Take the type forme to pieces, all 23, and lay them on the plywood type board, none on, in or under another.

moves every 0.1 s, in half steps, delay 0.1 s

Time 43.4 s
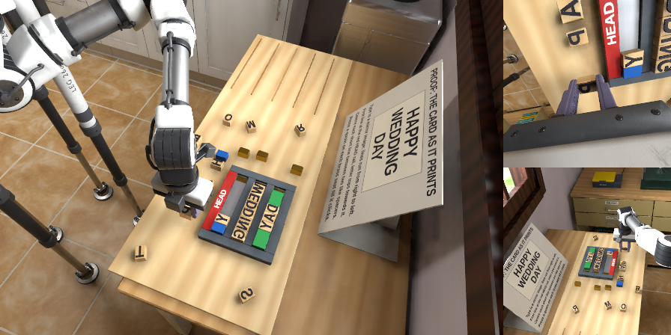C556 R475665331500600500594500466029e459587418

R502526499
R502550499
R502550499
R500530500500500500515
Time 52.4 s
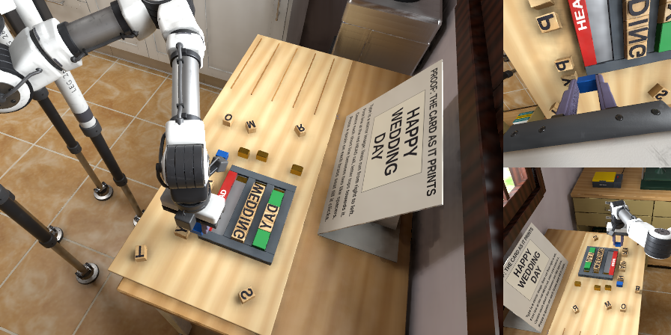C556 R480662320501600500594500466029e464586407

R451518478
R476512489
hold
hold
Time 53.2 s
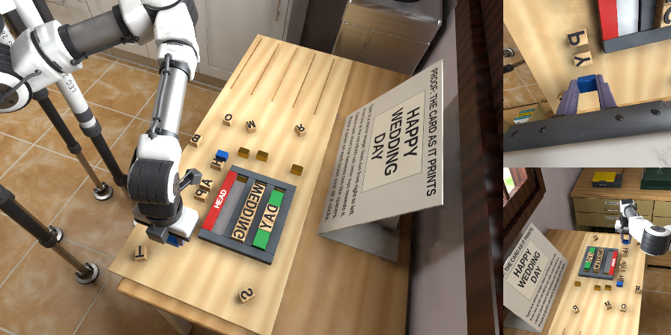C556 R469668315500600500594500466029e467589403

R500530500500500500515
R500512500499500498511
hold
R500500500500500500500
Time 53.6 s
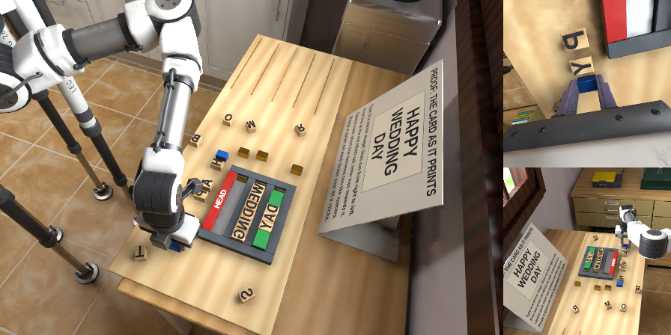C556 R470674315500600500594500466036e468591402

hold
hold
hold
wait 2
R500482500
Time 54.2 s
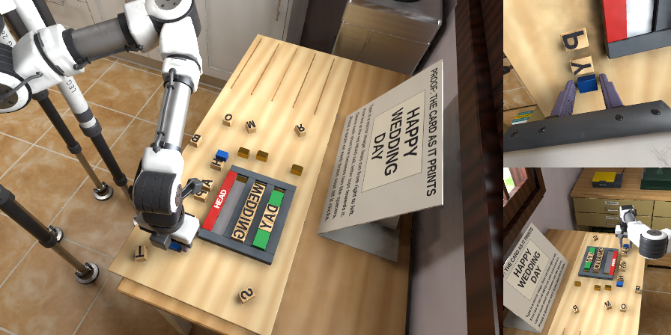C556 R470674315500600500594500466040e468591402

R504466502e493476503
R518454513
R535458528
R555470543
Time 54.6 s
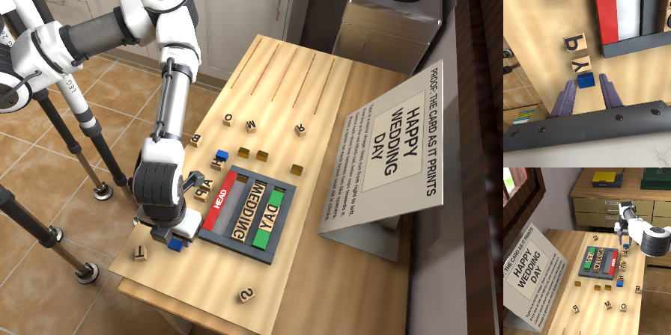C556 R472667316500600500594500466040e466588403

R569484550
R575494555e483504537
R576498556e484504534
R576500559e485506530
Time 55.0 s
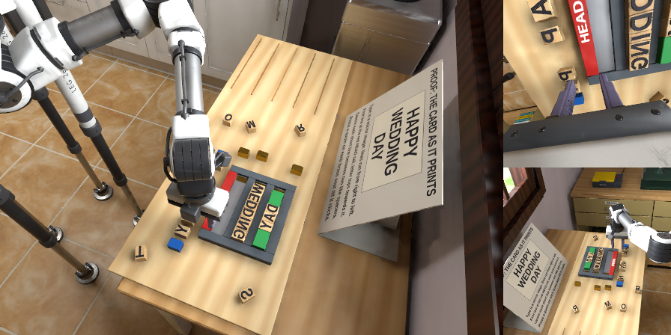C556 R487664328500600500594500466040e462588413

R576500559e487508526
R578500558e491510520
R576502556e494512515
R576502556e494512515
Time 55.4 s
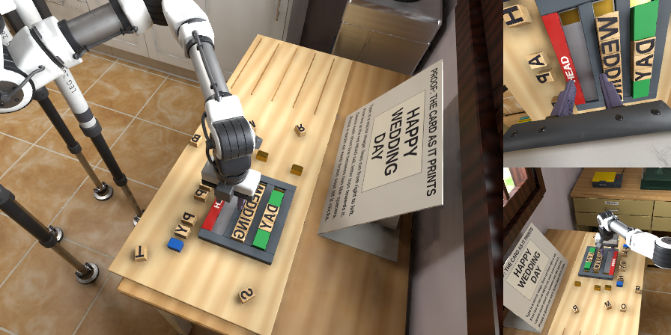C556 R503664339500600500594500466040e460590418

R572502555e498512510
R558504543e499512506
R538512528e503512500
R518522513
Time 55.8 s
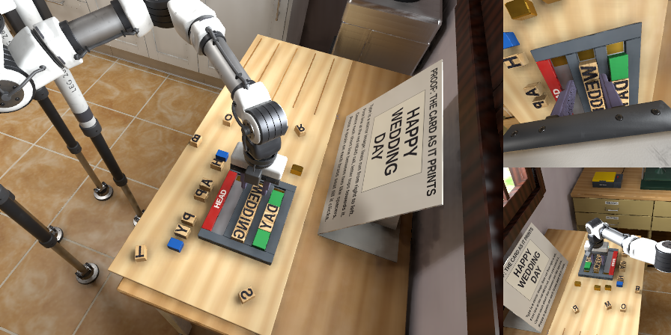C556 R515665348500600500594500466040e460593419

R507528505
R501526502
R500518500
R499510498
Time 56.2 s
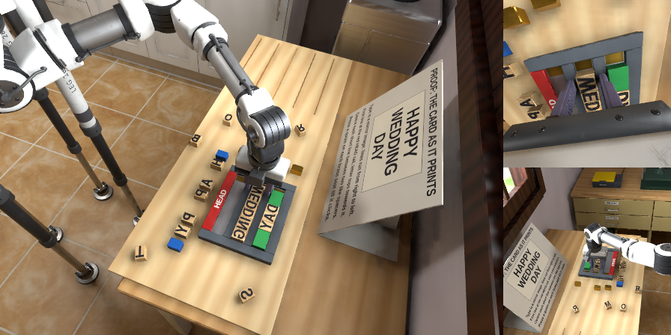C556 R516670349500600500594500466040e460595419

hold
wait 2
R500498500500500500482
hold
hold
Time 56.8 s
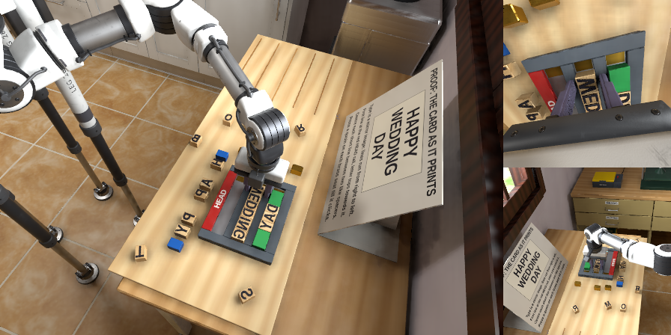C556 R515670349500600500594500466040e460596419

hold
hold
hold
R500494500
R501484502500500500490
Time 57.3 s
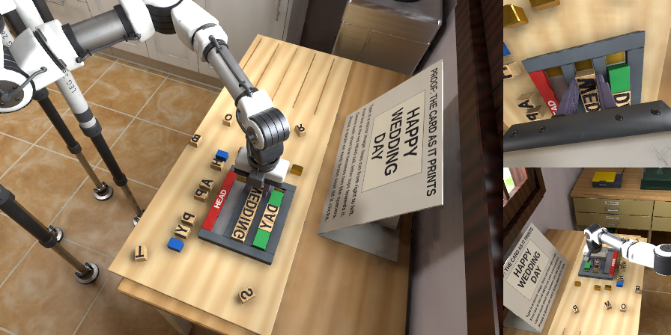C556 R515670349500600500594500466029e460595419

R497470503
R491462505
R491466520e484476515
R498476545e477480526
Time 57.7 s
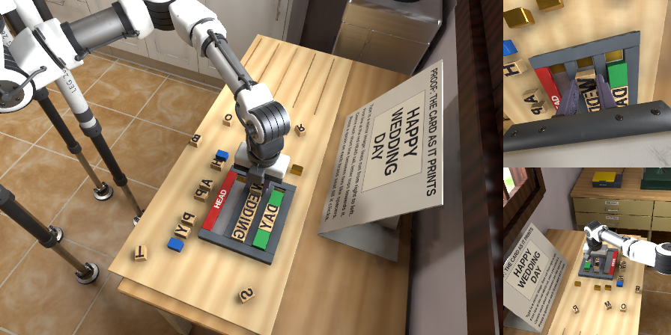C556 R515665349500600500594500466029e459593420

R506490567
R508496576
R508506573
R506516562
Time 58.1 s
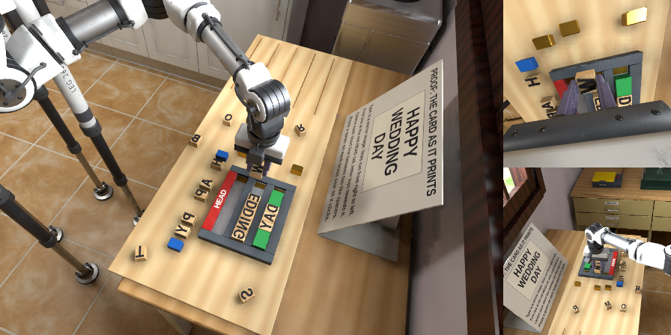C556 R515662363500600500594500466029e453592429

R504520543
R502512522
hold
hold
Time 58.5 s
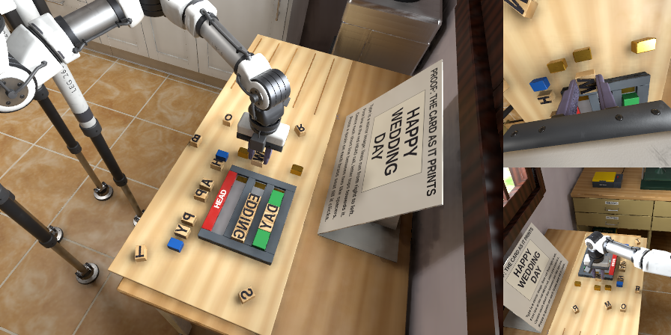C556 R516665370500600500594500466029e451593431

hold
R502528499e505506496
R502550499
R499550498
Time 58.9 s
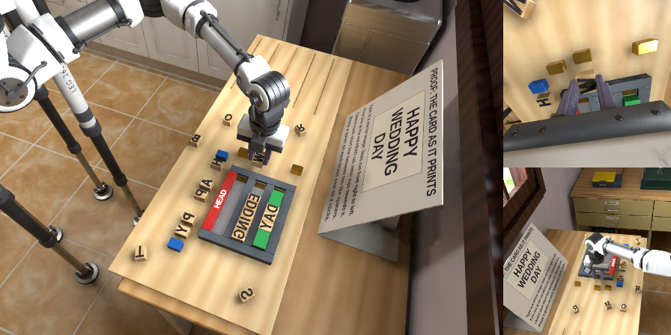C556 R516669370500600500594500466029e451595431

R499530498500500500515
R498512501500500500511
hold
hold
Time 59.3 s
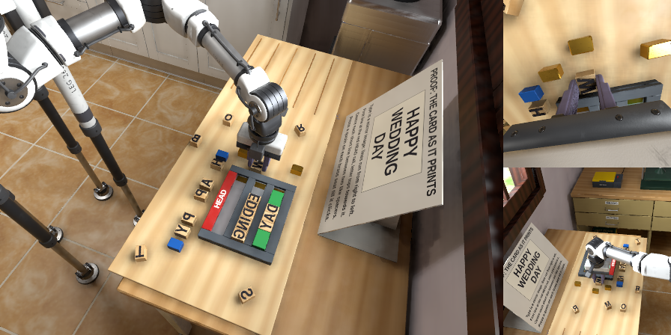C556 R516673370500600500594500466033e452597431

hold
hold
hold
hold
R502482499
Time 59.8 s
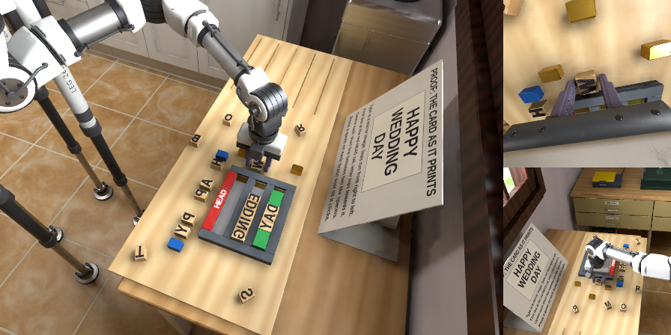C556 R516673370500600500594500466040e452597431

R500466497
R499456480
R496460457e512476480
R494472433e524480466
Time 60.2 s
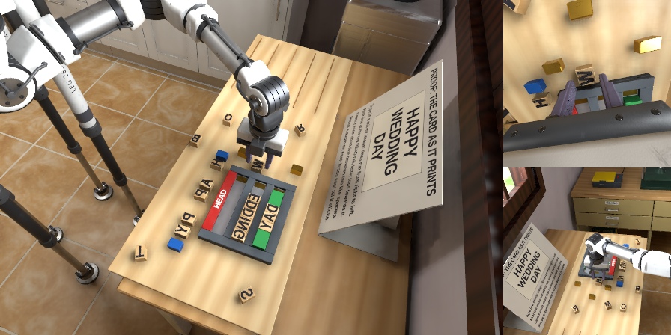C556 R516666366500600500594500466040e452594429

R491484419e532488456
R491494412e535496451
R492498414e535498448
R494506433
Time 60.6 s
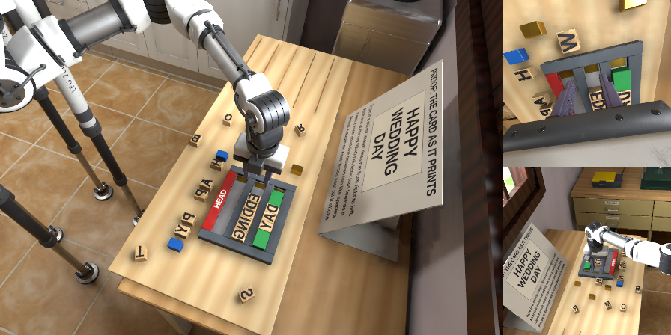C556 R514664351500600500594500466040e457592423

R496512457
R498522481
R499528493
R500526500
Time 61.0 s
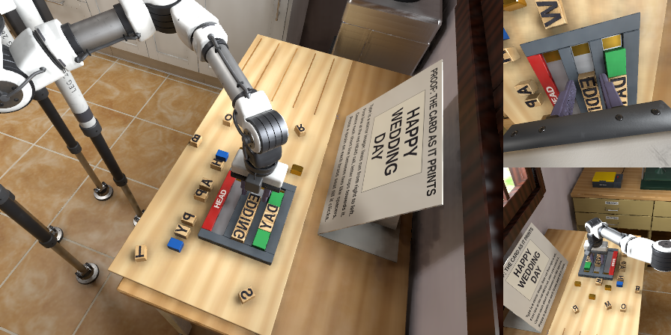C556 R514668344500600500594500467040e462594416

R500518500
R500510500
hold
hold
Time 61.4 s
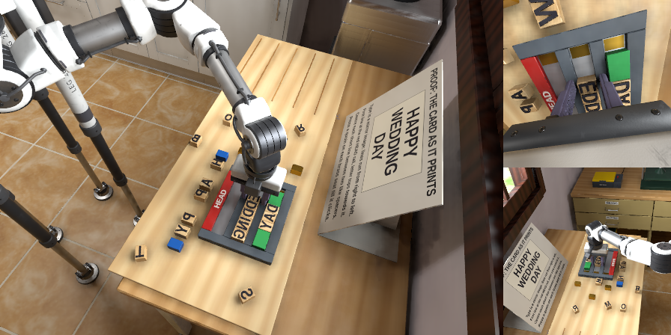C556 R514670344500600500594500466040e462596416

hold
R500500500500500500482
hold
hold
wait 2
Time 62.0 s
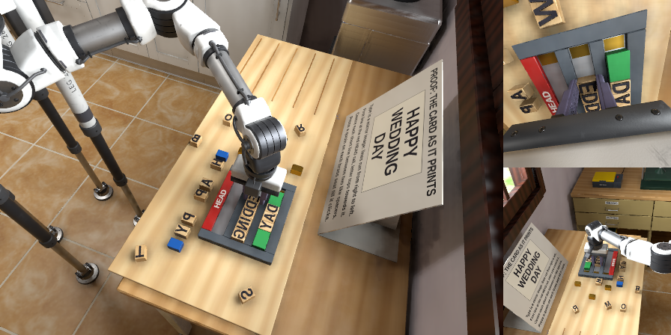C556 R514670344500600500594500467029e462596416

hold
R500494500500500500490
R500482500
R497470503
R491462505e489474509
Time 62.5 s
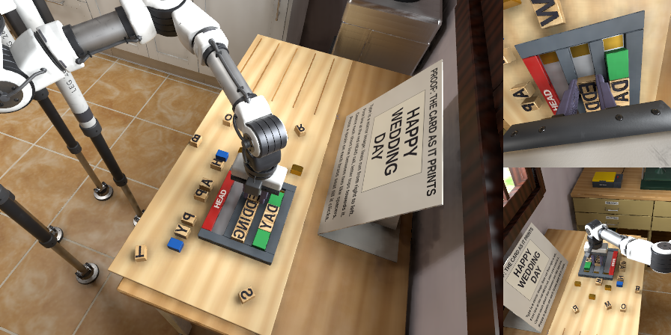C556 R514668344500600500594500466029e462595416

R483466529e477472526
R478474564
R471488595
R470496609
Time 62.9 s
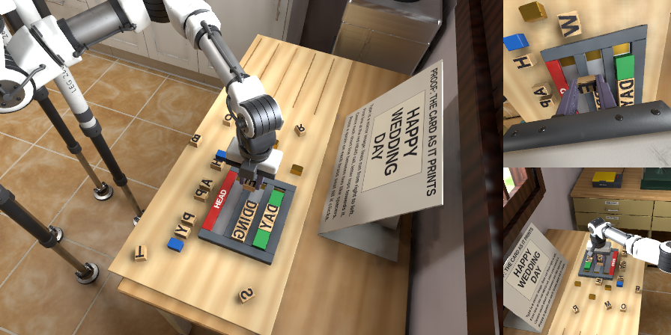C556 R509662355500600500594500466029e454590426

R471506604e436494570
R475516590
R482520563
R491514530
